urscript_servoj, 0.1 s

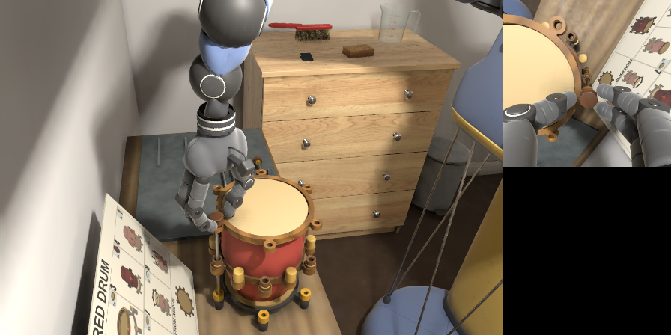R joints 104 8 -106 83 -77 14 140, 817 108 273, 1 0 -100, 90 43 1, 28, tips 0 -27 177, 15 22 178, -15 26 179. Torso joints 738. Base. Camera 889 672 782, -19 -79 -58, -98 21 3
servoj([1.8121, 0.1316, -1.8452, 1.4462, -1.3523, 0.2503, 2.4375])
rq_move(208)
set_thumb([0.000, -0.027, 0.177])
set_index([0.015, 0.022, 0.178])
set_middle([-0.015, 0.026, 0.179])
set_torso([0.738])
set_base([0.000, 0.000, 0.0000])

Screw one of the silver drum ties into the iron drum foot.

servoj([1.8126, 0.1310, -1.8453, 1.4472, -1.3510, 0.2500, 2.4360])
rq_move(202)
set_thumb([0.000, -0.027, 0.176])
set_index([0.015, 0.027, 0.178])
set_base([0.000, 0.000, 0.0003])
